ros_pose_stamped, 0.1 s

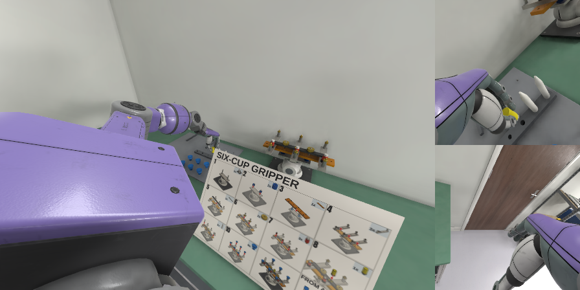R 380 -438 475, 0 0 -100, 98 -18 0, 96, tips 15 -12 123, 21 106 124, 4 106 125, -13 107 122. L 409 689 83, 3 1 -100, -97 -23 -3, 9, tips 15 -34 124, 24 -57 125, 6 -59 125, -10 -40 59. Base. Head 63 32. Camera 127 80 517, 39 76 -52, 89 -45 0
right_pose: {position: {x: 0.3802, y: -0.4380, z: 0.4755}, orientation: {x: 0.767, y: 0.642, z: -0.001, w: 0.000}}
right_gripper: {position: 0.0960}
right_thumb: {thumb_x: 0.0150, thumb_y: -0.0120, thumb_z: 0.1231}
right_index: {index_x: 0.0211, index_y: 0.1057, index_z: 0.1242}
right_middle: {middle_x: 0.0040, middle_y: 0.1062, middle_z: 0.1253}
right_ring: {ring_x: -0.0125, ring_y: 0.1067, ring_z: 0.1216}
left_pose: {position: {x: 0.4090, y: 0.6888, z: 0.0831}, orientation: {x: -0.785, y: 0.620, z: -0.008, w: 0.012}}
left_gripper: {position: 0.0088}
left_thumb: {thumb_x: 0.0150, thumb_y: -0.0344, thumb_z: 0.1240}
left_index: {index_x: 0.0239, index_y: -0.0569, index_z: 0.1255}
left_middle: {middle_x: 0.0059, middle_y: -0.0594, middle_z: 0.1251}
left_ring: {ring_x: -0.0099, ring_y: -0.0401, ring_z: 0.0588}
base: {forward: 0.0000, left: 0.0000, turn_left: 0.000}
head: {pan: 1.101, tilt: 0.550}

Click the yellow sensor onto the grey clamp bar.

right_pose: {position: {x: 0.3803, y: -0.4379, z: 0.4754}, orientation: {x: 0.767, y: 0.642, z: -0.001, w: 0.000}}
right_thumb: {thumb_x: 0.0149, thumb_y: -0.0119, thumb_z: 0.1231}
left_pose: {position: {x: 0.4094, y: 0.6887, z: 0.0909}, orientation: {x: -0.785, y: 0.620, z: -0.009, w: 0.012}}
left_gripper: {position: 0.0000}
left_thumb: {thumb_x: 0.0170, thumb_y: -0.0454, thumb_z: 0.1210}
left_index: {index_x: 0.0222, index_y: -0.0512, index_z: 0.1234}
left_middle: {middle_x: 0.0057, middle_y: -0.0545, middle_z: 0.1230}
left_ring: {ring_x: -0.0099, ring_y: -0.0406, ring_z: 0.0578}
base: {forward: 0.0001, left: 0.0000, turn_left: 0.000}
head: {pan: 1.099, tilt: 0.550}
